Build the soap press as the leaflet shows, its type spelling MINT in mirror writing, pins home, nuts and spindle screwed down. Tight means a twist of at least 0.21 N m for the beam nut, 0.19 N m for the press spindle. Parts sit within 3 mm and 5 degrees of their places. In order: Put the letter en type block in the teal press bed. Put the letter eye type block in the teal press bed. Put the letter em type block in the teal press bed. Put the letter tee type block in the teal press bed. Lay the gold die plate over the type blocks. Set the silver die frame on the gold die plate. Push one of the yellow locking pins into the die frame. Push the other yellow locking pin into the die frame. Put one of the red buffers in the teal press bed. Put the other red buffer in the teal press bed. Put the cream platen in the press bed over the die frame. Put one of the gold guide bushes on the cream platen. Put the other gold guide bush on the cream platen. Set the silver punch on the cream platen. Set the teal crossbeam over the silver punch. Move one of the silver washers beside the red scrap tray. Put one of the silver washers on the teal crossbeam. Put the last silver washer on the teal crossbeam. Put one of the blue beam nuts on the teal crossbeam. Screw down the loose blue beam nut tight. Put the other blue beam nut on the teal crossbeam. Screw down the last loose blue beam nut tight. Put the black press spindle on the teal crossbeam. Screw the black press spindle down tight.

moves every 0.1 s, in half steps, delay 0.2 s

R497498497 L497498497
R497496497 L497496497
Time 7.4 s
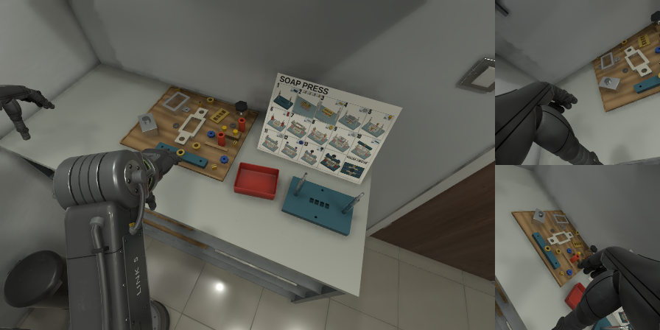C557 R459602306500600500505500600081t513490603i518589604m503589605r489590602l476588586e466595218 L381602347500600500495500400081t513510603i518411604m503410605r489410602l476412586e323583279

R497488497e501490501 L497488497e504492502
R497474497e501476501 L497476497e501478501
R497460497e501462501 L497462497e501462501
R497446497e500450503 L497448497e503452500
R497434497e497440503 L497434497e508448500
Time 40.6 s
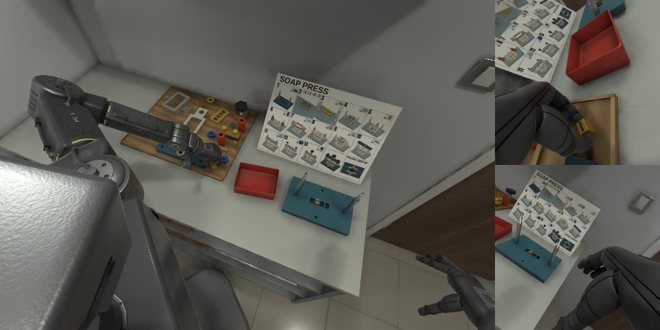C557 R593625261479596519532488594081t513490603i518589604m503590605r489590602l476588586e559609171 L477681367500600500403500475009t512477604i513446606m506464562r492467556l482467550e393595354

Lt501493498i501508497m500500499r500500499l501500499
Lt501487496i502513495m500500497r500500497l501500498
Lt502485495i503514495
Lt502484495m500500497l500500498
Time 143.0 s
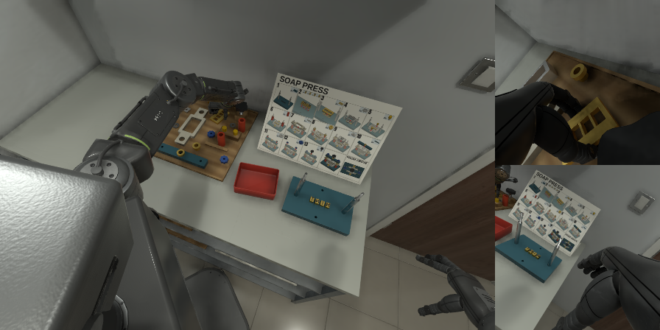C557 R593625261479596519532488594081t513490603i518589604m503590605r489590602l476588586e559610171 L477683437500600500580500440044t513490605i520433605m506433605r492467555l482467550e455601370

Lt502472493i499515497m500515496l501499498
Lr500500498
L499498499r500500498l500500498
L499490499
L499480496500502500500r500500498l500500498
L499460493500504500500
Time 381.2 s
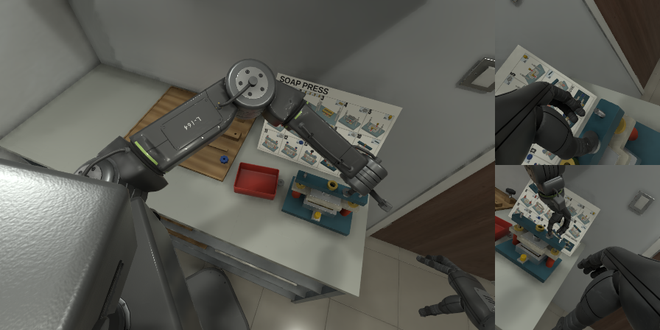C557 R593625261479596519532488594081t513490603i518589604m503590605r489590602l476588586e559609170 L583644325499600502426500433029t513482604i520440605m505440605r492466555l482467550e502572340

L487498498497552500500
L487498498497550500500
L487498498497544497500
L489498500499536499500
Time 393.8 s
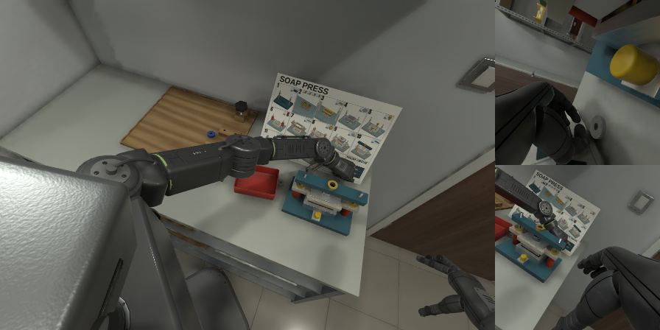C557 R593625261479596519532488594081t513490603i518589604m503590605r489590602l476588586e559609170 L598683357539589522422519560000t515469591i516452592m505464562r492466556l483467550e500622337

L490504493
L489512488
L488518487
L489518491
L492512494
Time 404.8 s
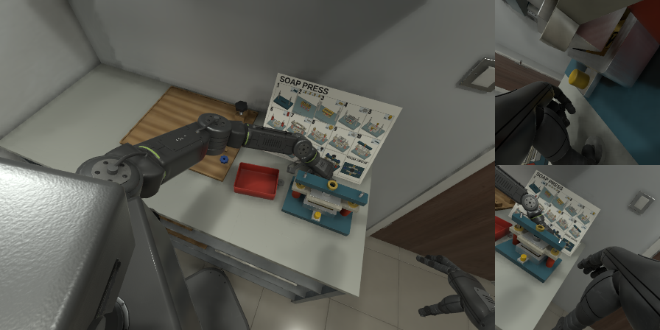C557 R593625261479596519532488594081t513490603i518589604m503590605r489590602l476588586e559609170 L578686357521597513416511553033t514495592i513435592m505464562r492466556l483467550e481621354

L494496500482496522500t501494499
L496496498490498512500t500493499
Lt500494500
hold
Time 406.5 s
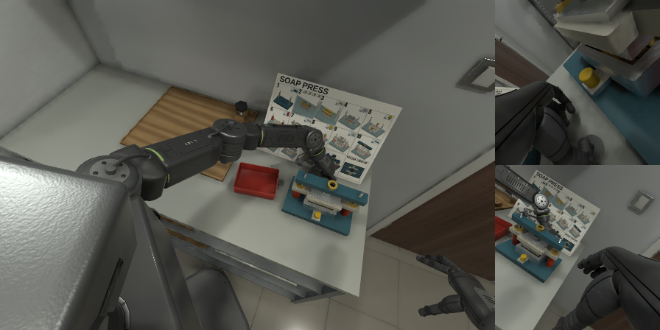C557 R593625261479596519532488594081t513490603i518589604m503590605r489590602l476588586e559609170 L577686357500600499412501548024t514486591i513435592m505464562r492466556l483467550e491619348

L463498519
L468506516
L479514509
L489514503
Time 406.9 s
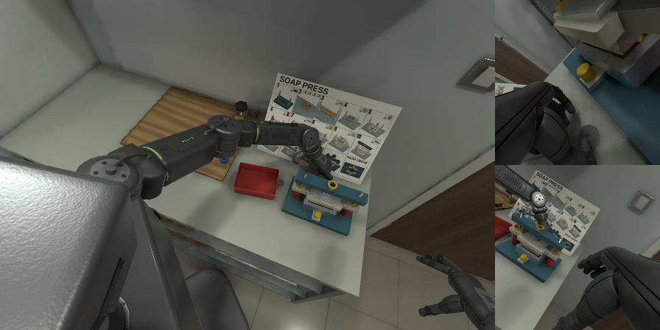C557 R593625261479596519532488594081t513490603i518589604m503590605r489590602l476588586e559609170 L573686359500600500412500548024t514486591i513435592m505464562r492466556l483467550e486619352

hold
hold
hold
hold
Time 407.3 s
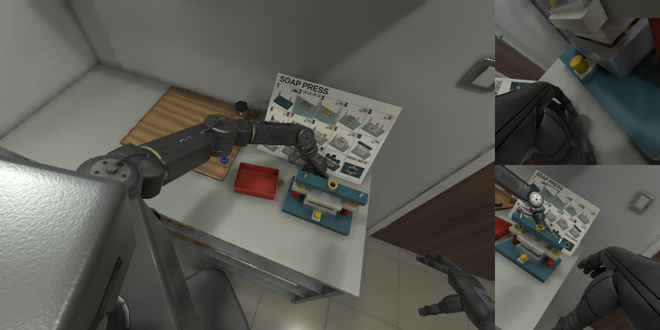C557 R593625261479596519532488594081t513490603i518589604m503590605r489590602l476588586e559609170 L571688361500600501412500547024t514486591i513435592m505464562r492466556l483467550e485620352

L496498498
L496500498
hold
hold
L497500500
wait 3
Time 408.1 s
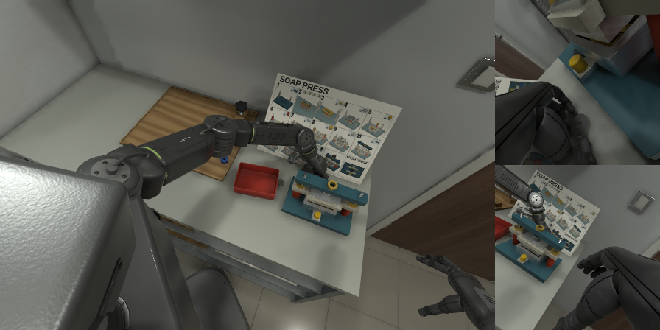C557 R593625261479596519532488594081t513490603i518589604m503590605r489590602l476588586e559609170 L571688361500600501412500547024t514486591i514435591m505464562r492466556l483467550e485621352

L496500498
hold
L496502498
hold
Lt500499500i500503500
L497500497t501493500i501508501
Lt501490500i501511501
L496500498t500495500i500501500
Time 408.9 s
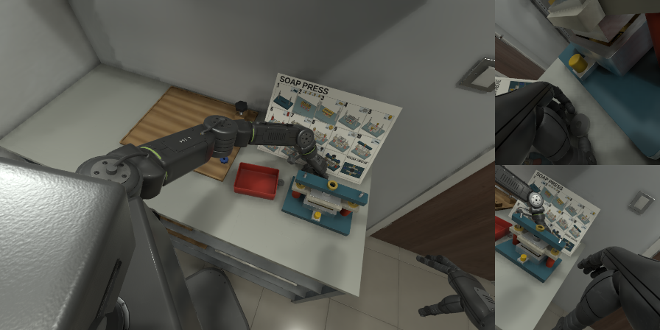C557 R593625261479596519532488594081t513490603i518589604m503590605r489590602l476588586e559609170 L571689361500600500412500547023t513485591i513436591m505464562r492466556l483467550e485621352

Lt500499499i500501499m500500498r500500498l500500499
L496502498i500501499m500500497l500500498
Lt500499499i500504499r500500497
Lt500498499m500500497l500500498
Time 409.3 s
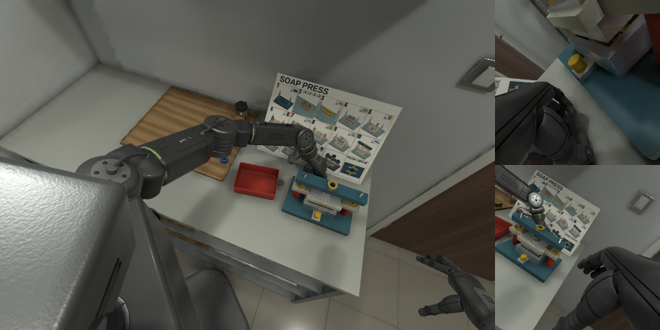C557 R593625261479596519532488594081t513490603i518589604m503590605r489590602l476588586e559609170 L571689361500600501412500547014t514479590i514441591m505464561r492466555l482467550e484621352

Lt500497500i500504500r500500498l500500498
Lt500496500m500500497r500500498
Lr500500498l500500498
L497496500t501496499i501504499m500500498r500500498
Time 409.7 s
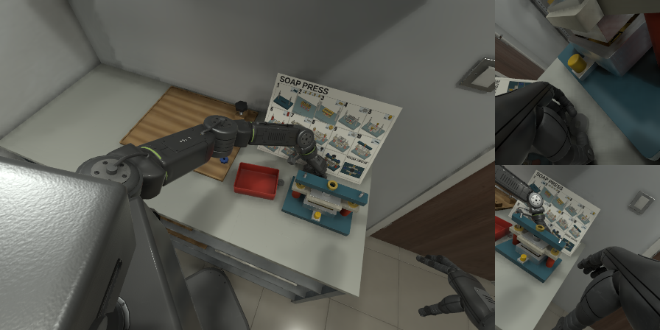C557 R593625261479596519532488594081t513490603i518589604m503590605r489590602l476588586e559609170 L571689360500600501412500547013t514479590i514443591m505464558r492467552l482467547e485621352

L496486501m500499498r500499498l500499498
L491474508500496500500
L474460519500486500500i500503499
L450450531500474500500t500497499r499499499
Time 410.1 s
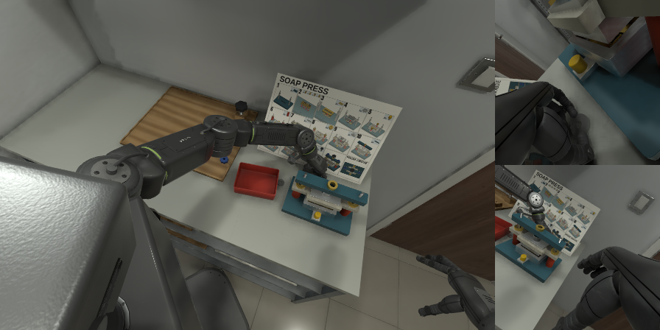C557 R593625261479596519532488594081t513490603i518589604m503590605r489590602l476588586e559609170 L571688361500600501412500547013t514479590i515443591m505463555r492466549l482466545e484621352

L420444546500462500500m500500501r499499500
L395444555500456500500
L380448559497452500500
L373452558497450500500e364446549
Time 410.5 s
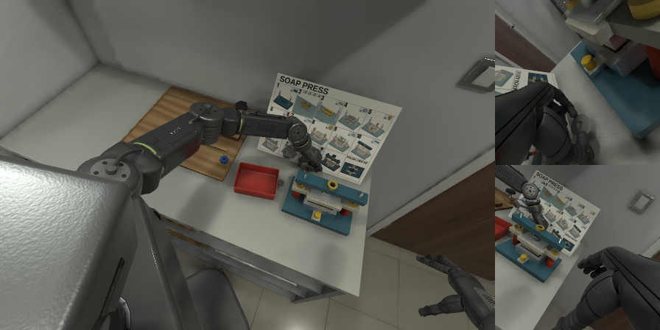C557 R593625261479596519532488594081t513490603i518589604m503590605r489590602l476588586e559609170 L563681366500600501406499534013t514478591i514443591m505463555r491465549l482466544e475617360

L370460555497450500500
L367466552497448500500
L363474548497448500500
L359480543499448501500
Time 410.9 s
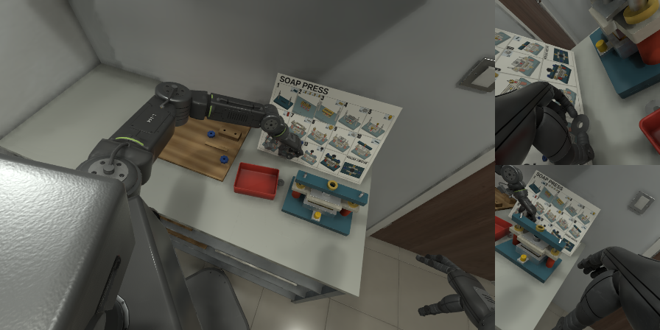C557 R593625261479596519532488594081t513490603i518589604m503590605r489590602l476588586e559609170 L544674376500600501400500508013t514478591i514443591m505463555r491465549l482466544e453608369

L358488539499450501500
L358494536500450500500
L358500533500448500500
L356508532500448500500
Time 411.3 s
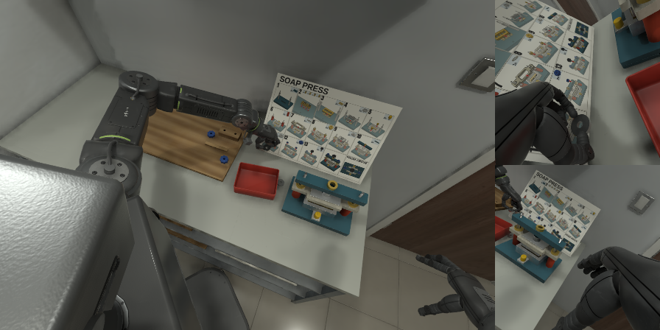C557 R593625261479596519532488594081t513490603i518589604m503590605r489590602l476588586e559609170 L523671383500600500402500481013t514478591i514443591m505463555r491465549l482466544e433602370

L358516531499450501500
L361524528499450501500
L365532524499450501500
L371538521500452500500
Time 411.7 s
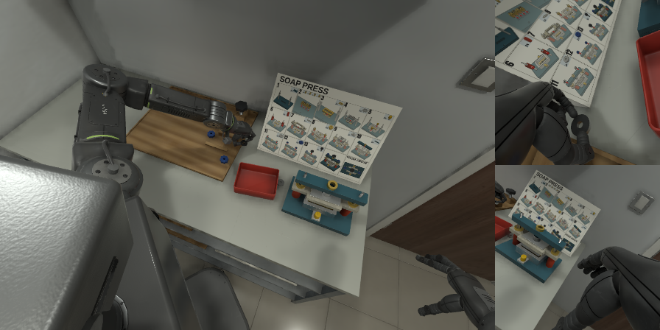C557 R593625261479596519532488594081t513490603i518589604m503590605r489590602l476588586e559609171 L501672388500600500411500455013t514478591i514443591m505463555r491465549l482466544e416596367

L388540519500456500500
L409540518500464500500
L439538511500474500500
L464534506500484500500
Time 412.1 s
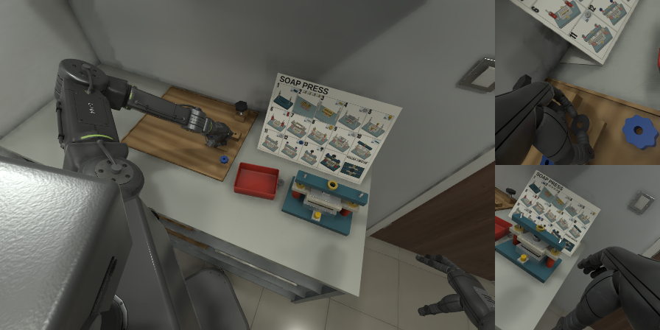C557 R593625261479596519532488594081t513490603i518589604m503590605r489590602l476588586e559609171 L482678392500600500425500434013t514478591i514443591m505463555r491465549l482466544e406590363

L483526502
L493516501
hold
L499504499501498501500
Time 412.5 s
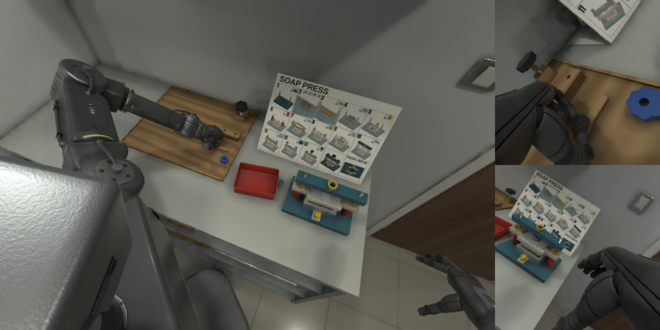C557 R593625261479596519532488594081t513490603i518589604m503590605r489590602l476588586e559609171 L476684394500600500432500427013t514478591i514443591m505463555r491465549l482466544e405590362

hold
hold
hold
L497502500
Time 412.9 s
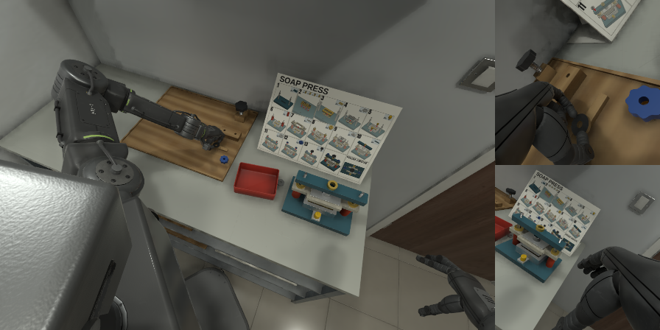C557 R593625261479596519532488594081t513490603i518589604m503590605r489590602l476588586e559609171 L476684394500600500432500427013t514478590i514443591m505463555r491465549l482466544e405591362

L499500499
hold
hold
hold
L499498499
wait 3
Li500503500
L499500499t500499500i500501500
L497502500t500501500i500500499
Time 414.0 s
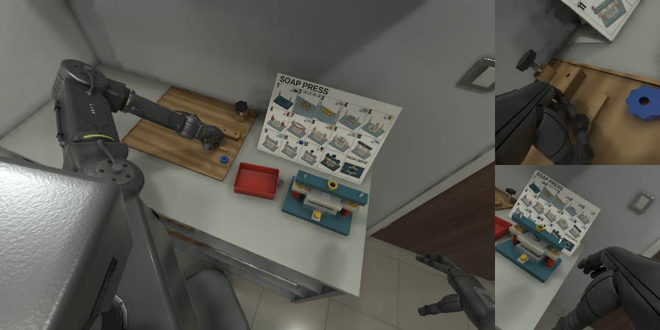C557 R593625261479596519532488594081t513490603i518589604m503590605r489590602l476588586e559609171 L476684394500600500432500426013t514478590i514443591m505463555r491465549l482466544e405591362

Li500499500
Lt500502500i500498500
Lt500503500i500497500
Lt499504500i499496500
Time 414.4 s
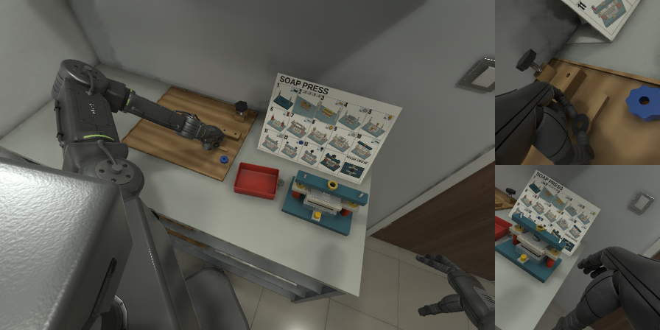C557 R593625261479596519532488594081t513490603i518589604m503590605r489590602l476588586e559609171 L476684394500600500432500426014t514479590i514443591m505463555r491465549l482466544e405591362

Lt499506500i499494500m500501503r500501502l500501502
Lt499504500m500501504r500501504l501502502
Lm500500505l501502503
Lm500500504r500500504
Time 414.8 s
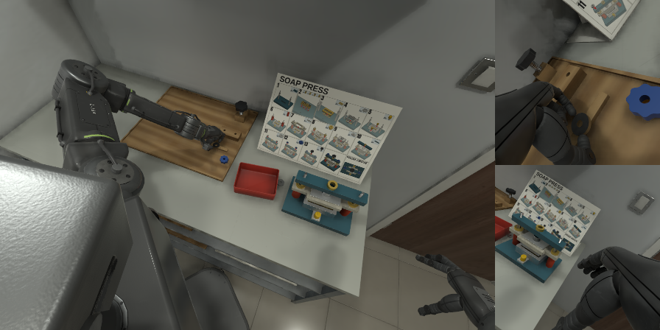C557 R593625261479596519532488594081t513490603i518589604m503590605r489590602l476588586e559609171 L476684394500600500432500426020t514484590i514438591m505463556r491465550l482466545e405591362

Lr500500502
L497496497r500500502l500500501
L499490496
L499482496l500500501
